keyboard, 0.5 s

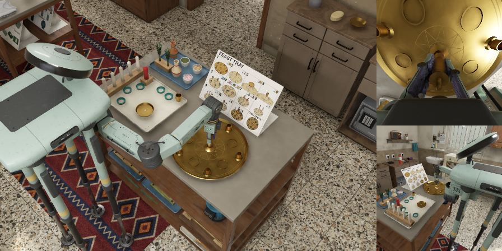R 119 1496 1133, 0 100 0, -31 0 -95, 24. Base. Camera 2377, 0 78 63, 100 -1 0

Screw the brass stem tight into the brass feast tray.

> s1 e54 x11
